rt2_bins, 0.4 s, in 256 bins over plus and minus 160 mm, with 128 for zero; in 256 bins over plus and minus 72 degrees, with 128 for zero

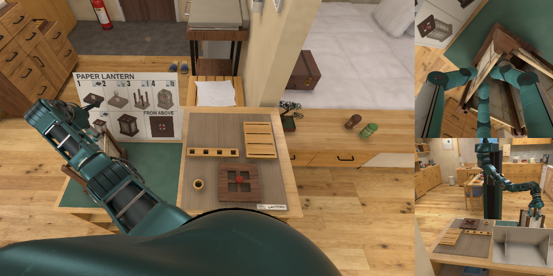R 309 587 176, 5 7 -100, -79 -61 -8, 22, tips 0 -20 152, 17 10 152, -16 9 152. Base. Camera 95 28 786, 52 22 -83, 39 -92 0

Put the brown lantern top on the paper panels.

0 131 104 166 129 128 117 173 128 118 128 137 133 128 118 133 128 128 128 128
